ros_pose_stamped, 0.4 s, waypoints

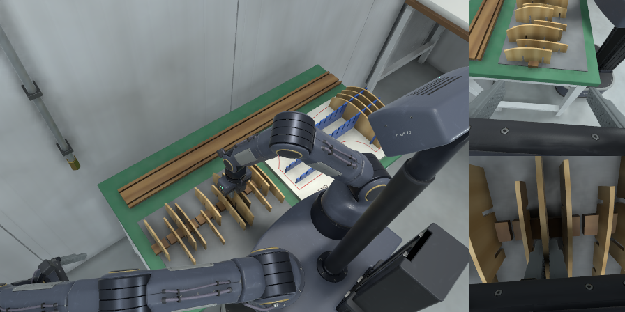R 375 4 56, 0 0 -100, -11 -99 0, 5. L 395 511 210, -9 -76 -64, -99 11 0, 110. Base. Camera -22 465 1191, 37 -42 -83, -69 -72 5
right_pose: {position: {x: 0.3749, y: 0.0037, z: 0.0564}, orientation: {x: -0.999, y: 0.053, z: 0.000, w: 0.002}}
right_gripper: {position: 0.0054}
left_pose: {position: {x: 0.3950, y: 0.5106, z: 0.2105}, orientation: {x: 0.605, y: -0.675, z: 0.280, w: 0.316}}
left_gripper: {position: 0.1100}
base: {forward: 0.0000, left: 0.0000, turn_left: 0.000}

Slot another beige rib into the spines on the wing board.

right_pose: {position: {x: 0.3741, y: -0.0078, z: 0.1484}, orientation: {x: -0.999, y: 0.052, z: -0.001, w: 0.003}}
right_gripper: {position: 0.0005}
left_pose: {position: {x: 0.3950, y: 0.5107, z: 0.2104}, orientation: {x: 0.605, y: -0.675, z: 0.280, w: 0.316}}
base: {forward: -0.0001, left: 0.0000, turn_left: 0.000}
